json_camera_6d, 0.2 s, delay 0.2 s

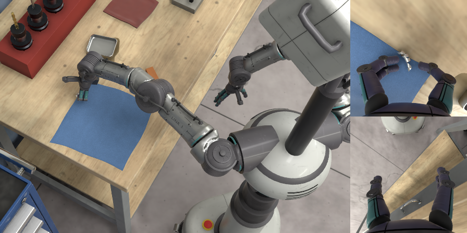R 178 -56 1658, -5 46 88, -96 23 -18, 83, tips 0 -50 96, 8 49 97, -8 49 97. L -296 -78 1634, -33 41 85, -9 -91 40, 27, tips 0 19 84, 8 -19 85, -8 -19 85. Camera 2334, 5 -46 -88
{"right": {"position": [0.178, -0.056, 1.658], "rotation": [0.287, 0.855, -0.432, -0.956, 0.230, -0.179], "gripper": 0.083, "thumb": [0.000, -0.050, 0.096], "index": [0.008, 0.049, 0.097], "middle": [-0.008, 0.049, 0.097]}, "left": {"position": [-0.296, -0.078, 1.634], "rotation": [-0.941, -0.055, -0.334, -0.089, -0.913, 0.399], "gripper": 0.027, "thumb": [0.000, 0.019, 0.084], "index": [0.008, -0.019, 0.085], "middle": [-0.008, -0.019, 0.085]}}

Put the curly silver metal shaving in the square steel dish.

{"right": {"position": [0.178, -0.056, 1.658], "rotation": [0.287, 0.855, -0.432, -0.956, 0.230, -0.179], "gripper": 0.083, "thumb": [0.000, -0.050, 0.096], "index": [0.008, 0.049, 0.097], "middle": [-0.008, 0.049, 0.097]}, "left": {"position": [-0.297, -0.078, 1.638], "rotation": [-0.941, -0.034, -0.336, -0.098, -0.925, 0.367], "gripper": 0.026, "thumb": [0.000, 0.019, 0.084], "index": [0.008, -0.018, 0.085], "middle": [-0.008, -0.018, 0.085]}}
